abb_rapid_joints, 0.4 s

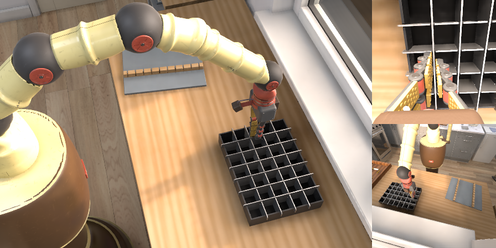R joints 8 50 20 63 0 47 -1, 758 -101 73, 0 0 -100, -12 -99 0, 6. Torso joints 355. Base. Camera 274 -799 1284, 19 55 -81, 93 -37 -3
MoveAbsJ [7.9,50.4,19.6,62.8,-0.1,47.0,-1.2], vmax, fine, tool0;
g_MoveTo 5.7;
Set_torso [355.0];
Set_base [0.0,0.0,0.0];

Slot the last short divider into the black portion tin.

MoveAbsJ [7.9,50.4,19.6,62.7,0.0,47.0,-1.2], vmax, fine, tool0;
g_MoveTo 16.3;
Set_base [0.1,0.0,0.0];
